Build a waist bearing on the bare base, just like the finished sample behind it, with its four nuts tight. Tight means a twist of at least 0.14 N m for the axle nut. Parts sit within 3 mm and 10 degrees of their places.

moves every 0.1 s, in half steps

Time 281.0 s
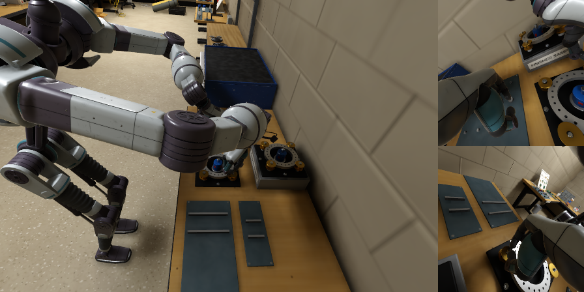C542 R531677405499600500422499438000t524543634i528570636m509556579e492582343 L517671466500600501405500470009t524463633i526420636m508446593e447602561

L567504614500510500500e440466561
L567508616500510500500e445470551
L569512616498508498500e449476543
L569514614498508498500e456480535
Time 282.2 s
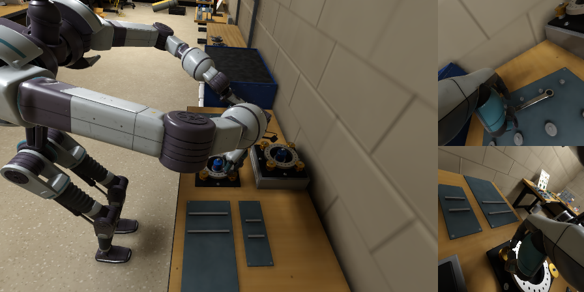C542 R531676405499600500421499438000t524543634i528570636m509556579e492582343 L543682510500600501402500482009t524463633i526420636m508446593e430595575

hold
L500510500
L500522500
L500532500
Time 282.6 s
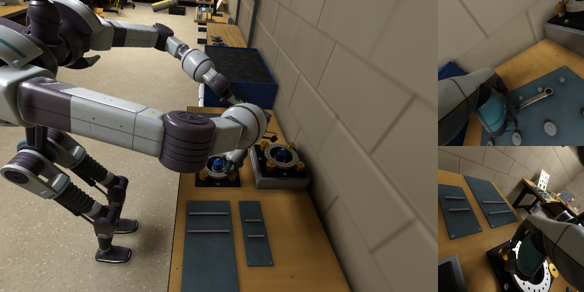C542 R531676405499600500422499438000t524543634i528570636m509556579e492582343 L543684510500600501402500482009t524463633i526420636m508446593e430596575

L500534502
L500530500e506506494
L500522498
L500512498
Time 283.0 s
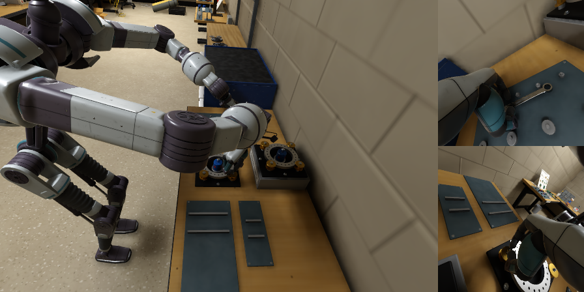C542 R532676405499600500422499438000t524543634i528570636m509556579e492582343 L543690510500600501402500482009t524463633i526420636m508446593e431597574

L500510500
hold
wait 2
Lt500495500i500504500
Lt500493500i500505500
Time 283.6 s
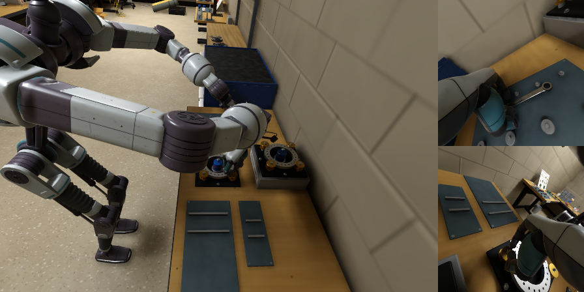C542 R531676405499600500422499438000t524543634i528570636m509556579e492582343 L543691510500600501402500482008t524462633i526421635m508446593e431598574

Li500505500
Lt500501500i501505500
Li501505500
Lt500504500i501505500
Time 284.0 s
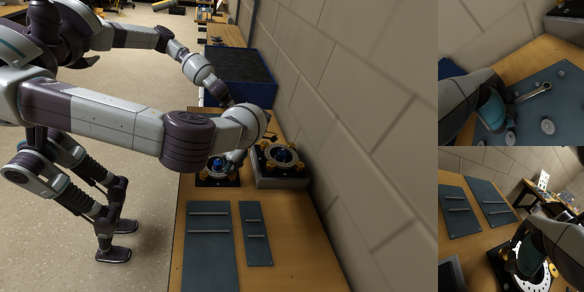C542 R531676405499600500422499438000t524543634i528570636m509556579e492582343 L543691510500600501402500482002t524459633i527427636m508446593e431598574

Li500505500
Li500505500
Lt500498500i500501500
Lt501494498i501503498m500500499
Lm500500497
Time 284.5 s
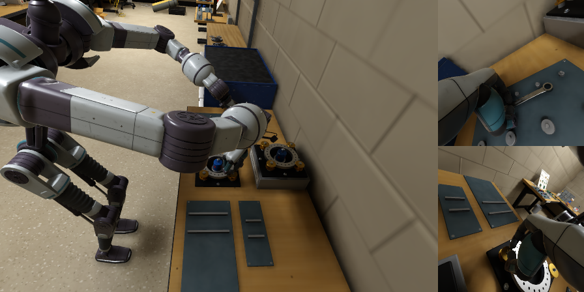C542 R531676405499600500422499438000t524543634i528570636m509556579e492582343 L543691510500600501402500482001t524460633i527431636m508446593e431598574

L500496500i501504498
L500490500t500495499m500500497
L500484500
L500480500
